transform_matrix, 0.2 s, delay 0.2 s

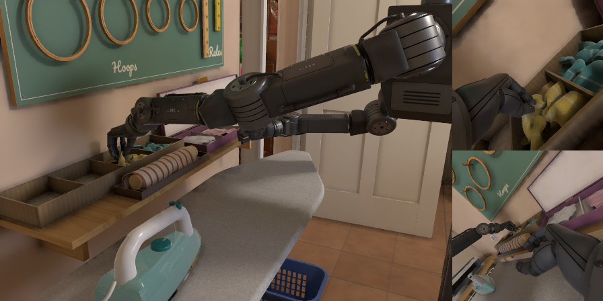R 532 -57 1040, -16 98 -9, 99 16 0, 30, tips 13 18 104, 17 60 105, 4 61 105, -10 61 102, -23 63 91. L 771 254 1023, 27 -2 -96, -96 7 -27, 0, tips 10 -32 105, 19 -40 105, 2 -42 106, -11 -39 103, -23 -40 92. Base. Camera -9 1013 1366, 48 -82 -30, -86 -50 0
right matrix: -0.016 0.987 -0.159 0.532 0.085 0.160 0.983 -0.057 0.996 0.002 -0.087 1.040; gripper: 0.030; thumb: 0.013 0.018 0.104; index: 0.017 0.060 0.105; middle: 0.004 0.061 0.105; ring: -0.010 0.061 0.102; little: -0.023 0.063 0.091
left matrix: -0.071 -0.961 0.267 0.771 -0.998 0.068 -0.019 0.254 0.000 -0.267 -0.964 1.023; gripper: 0.000; thumb: 0.010 -0.032 0.105; index: 0.019 -0.040 0.105; middle: 0.002 -0.042 0.106; ring: -0.011 -0.039 0.103; little: -0.023 -0.040 0.092
base: 0.000 0.000 0.000

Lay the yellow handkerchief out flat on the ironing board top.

right matrix: -0.015 0.987 -0.159 0.532 0.086 0.160 0.983 -0.057 0.996 0.001 -0.087 1.040; index: 0.017 0.061 0.105
left matrix: -0.071 -0.958 0.278 0.772 -0.997 0.067 -0.022 0.255 0.002 -0.279 -0.960 1.036; thumb: 0.015 -0.058 0.094; index: 0.016 -0.027 0.099; middle: 0.004 -0.034 0.101; ring: -0.011 -0.038 0.102
